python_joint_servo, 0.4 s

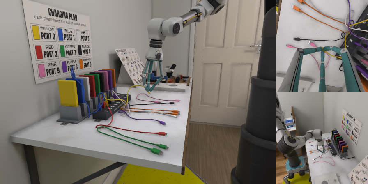R joints 37 64 -79 120 44 -65 67, 426 -285 75, 13 2 -99, 99 -8 13, 6, tips 0 -4 198, 8 8 200, -10 8 200. Torso joints 520. Base. Camera 214 562 286, 30 -92 -25, -95 -30 -2
arm.servo_j([0.637, 1.118, -1.372, 2.089, 0.763, -1.142, 1.173])
arm.gripper.move(0.006)
arm.move_thumb(0.000, -0.004, 0.198)
arm.move_index(0.008, 0.008, 0.200)
arm.move_middle(-0.010, 0.008, 0.200)
torso.move(0.520)
base.move(0.000, 0.000, 0.000)

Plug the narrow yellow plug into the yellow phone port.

arm.servo_j([0.440, 1.126, -1.362, 2.058, 0.169, -0.937, 1.422])
arm.gripper.move(0.000)
arm.move_thumb(0.000, -0.003, 0.199)
arm.move_index(0.002, 0.007, 0.198)
arm.move_middle(-0.003, 0.007, 0.198)
